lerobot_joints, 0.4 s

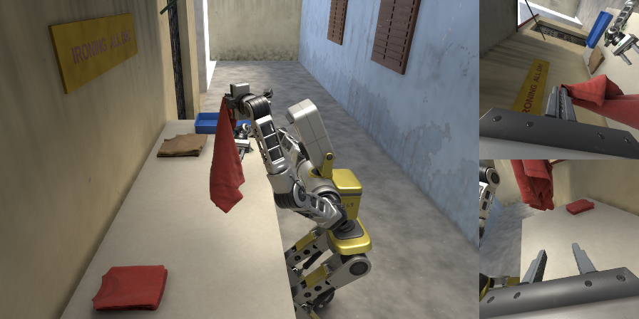R joints 97 78 -74 114 -37 55 -43, 407 -175 223, 25 89 -37, 96 -28 0, 50. L joints 131 30 -52 52 -57 76 -100, 425 116 614, 38 -92 -9, -7 7 -100, 3. Torso joints 232. Base. Camera 428 1203 923, -3 -89 -45, -100 4 -1
{"right_j1.pos": 96.5, "right_j2.pos": 78.2, "right_j3.pos": -73.9, "right_j4.pos": 113.8, "right_j5.pos": -37.0, "right_j6.pos": 54.9, "right_j7.pos": -42.9, "right_grip.pos": 45, "left_j1.pos": 131.1, "left_j2.pos": 30.0, "left_j3.pos": -52.3, "left_j4.pos": 51.9, "left_j5.pos": -56.7, "left_j6.pos": 75.5, "left_j7.pos": -100.4, "left_grip.pos": 3, "t1.pos": 232.0, "forward.pos": 0.0, "left.pos": 0.0, "turn_left.pos": 0.0}

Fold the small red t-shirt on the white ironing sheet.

{"right_j1.pos": 93.5, "right_j2.pos": 77.1, "right_j3.pos": -74.3, "right_j4.pos": 113.5, "right_j5.pos": -34.3, "right_j6.pos": 53.7, "right_j7.pos": -48.3, "right_grip.pos": 45, "left_j1.pos": 129.5, "left_j2.pos": 25.7, "left_j3.pos": -47.7, "left_j4.pos": 44.1, "left_j5.pos": -49.9, "left_j6.pos": 82.3, "left_j7.pos": -108.0, "left_grip.pos": 5, "t1.pos": 232.0, "forward.pos": 0.0, "left.pos": 0.0, "turn_left.pos": 0.0}
